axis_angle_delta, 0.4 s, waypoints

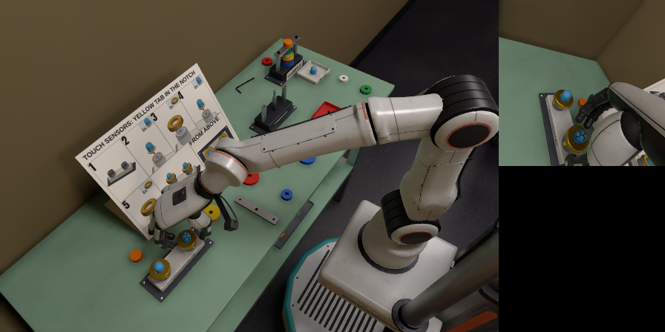R 498 345 925, -1 0 -100, 73 68 -1, 60, tips 21 26 177, 34 107 178, 9 106 178, -14 57 94, -30 56 84. Camera 134 556 1749, 35 -47 -81, -82 -57 -2

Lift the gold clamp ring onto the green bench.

position: -0.1 0.0 0.0; rotation: -0.01 -0.01 -1.00 28.5; gripper: 6.0; thumb: 0.0 0.0 0.0; index: 0.0 0.1 0.0; middle: 0.0 0.0 0.0; ring: 0.0 0.0 0.0; little: 0.0 0.0 0.0
